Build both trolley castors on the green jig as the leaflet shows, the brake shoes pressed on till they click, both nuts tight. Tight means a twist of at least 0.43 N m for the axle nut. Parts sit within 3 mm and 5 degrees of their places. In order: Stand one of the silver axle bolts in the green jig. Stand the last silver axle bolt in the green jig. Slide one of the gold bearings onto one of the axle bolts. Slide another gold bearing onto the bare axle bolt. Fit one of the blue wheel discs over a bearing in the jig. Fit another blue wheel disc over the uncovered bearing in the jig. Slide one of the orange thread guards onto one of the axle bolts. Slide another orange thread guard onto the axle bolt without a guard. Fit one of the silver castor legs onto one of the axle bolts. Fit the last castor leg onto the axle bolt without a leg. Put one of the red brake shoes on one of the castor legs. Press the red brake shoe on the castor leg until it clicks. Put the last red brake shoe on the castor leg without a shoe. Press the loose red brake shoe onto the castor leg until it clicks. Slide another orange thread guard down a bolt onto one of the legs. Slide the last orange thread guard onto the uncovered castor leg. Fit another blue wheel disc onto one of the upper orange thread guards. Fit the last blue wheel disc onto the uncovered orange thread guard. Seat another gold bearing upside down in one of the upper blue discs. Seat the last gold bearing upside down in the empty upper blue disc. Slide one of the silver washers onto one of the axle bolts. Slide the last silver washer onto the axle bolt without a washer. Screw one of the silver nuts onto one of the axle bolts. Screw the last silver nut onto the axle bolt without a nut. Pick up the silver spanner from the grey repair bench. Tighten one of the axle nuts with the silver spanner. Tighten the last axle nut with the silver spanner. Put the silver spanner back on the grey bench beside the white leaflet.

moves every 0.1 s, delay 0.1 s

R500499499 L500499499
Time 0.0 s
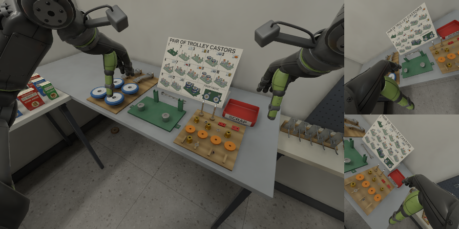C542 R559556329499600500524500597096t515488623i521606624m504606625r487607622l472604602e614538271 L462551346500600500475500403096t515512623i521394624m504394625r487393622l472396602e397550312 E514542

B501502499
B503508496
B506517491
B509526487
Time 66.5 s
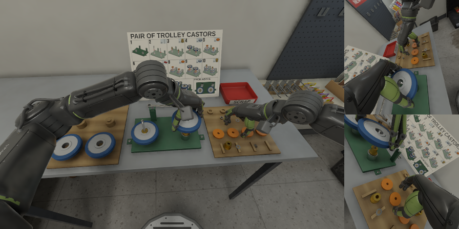C548 R558610335498600502444498583056t515511625i524582625m507583626r490540566l479539560e627565262 L511595332500600502417501444096t516509624i521398625m504399625r487404621l472403606e419571311 E500548

L499513499
L499505499
L499501499
hold
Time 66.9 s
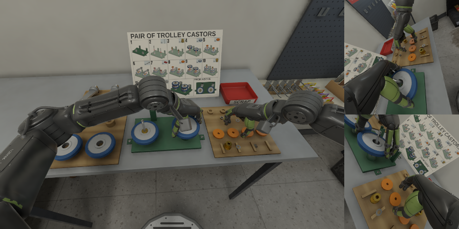C548 R558610335498600502444498583056t515511625i524582625m507583626r490540566l479539560e627565262 L511602332500600502417501444096t516509624i521398625m504399625r487404621l472403606e418576309 E500548

L499500499
hold
Lt499482503r501502501
hold
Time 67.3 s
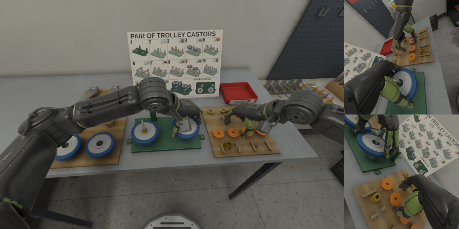C548 R558610335498600502444498583056t515511625i524582625m507583626r490540566l479539560e627565262 L511603332500600502417501444096t516509624i521398625m504399625r487404621l472403606e418576309 E500548

hold
L500498499
L501498499499500498500
L501498499498500498500i498507501r501501500
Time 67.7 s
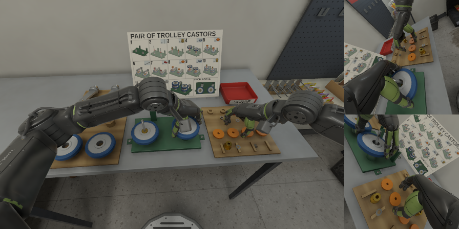C548 R558610335498600502444498583056t515511625i524582625m507583626r490540566l479539560e627565262 L511602332500600502417501444096t515509624i521398625m504399625r487403622l472403606e418576309 E500548

L500499499498500498500
L500501500
L499503500
L499504499
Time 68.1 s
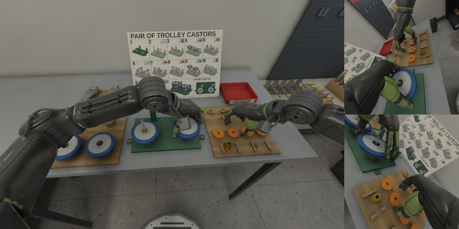C548 R558610335498600502444498583056t515511625i524582625m507583626r490540566l479539560e627565262 L512603332502600499417502444096t515509624i521398625m504399625r487403622l472403606e418577309 E500548

L499503499
L499501499
hold
L499499499
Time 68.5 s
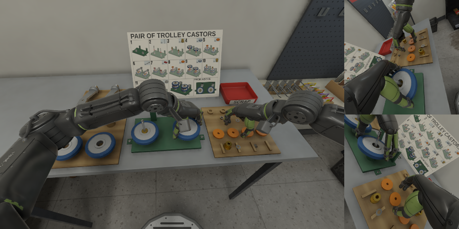C548 R558610335498600502444498583056t515511625i524582625m507583626r490540566l479539560e627565262 L512604332503600499417502444096t515509624i521398625m504399625r487403622l472403606e417578309 E500548

hold
hold
L499505499
L499510499t500486503i500505501m500502500
L499507499t500495501i500502501m500501500r500501500
